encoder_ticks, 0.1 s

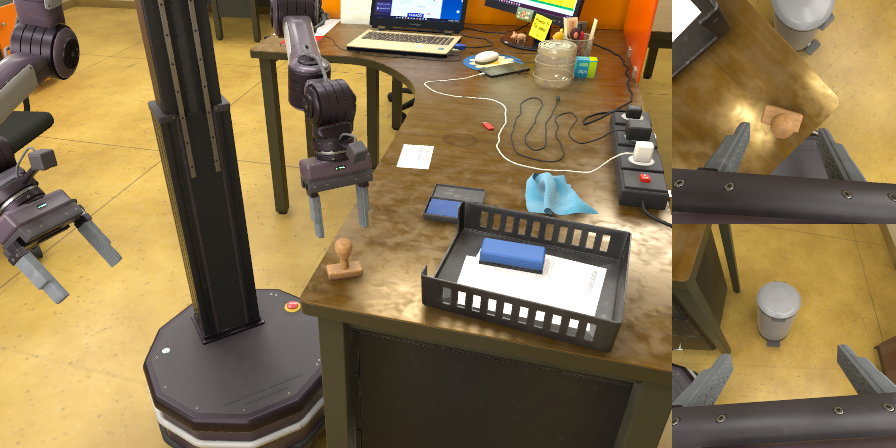R joints -9 4 34 90 -69 -36 -20, 449 -294 911, 56 41 -72, 74 -64 21, 110. L joints -8 -2 -19 91 18 -71 -5, 434 111 855, 21 -3 -98, -9 -100 1, 70. Torso joints 917. Camera 1209 -262 1403, -76 36 -54, 45 89 -4
1942,2098,2439,3075,1265,1640,1823,110,1960,2031,1836,3084,2255,1237,1989,70,917

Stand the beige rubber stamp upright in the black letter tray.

1943,2098,2439,3074,1265,1640,1823,110,1964,2010,1863,3010,2229,1303,1990,70,917
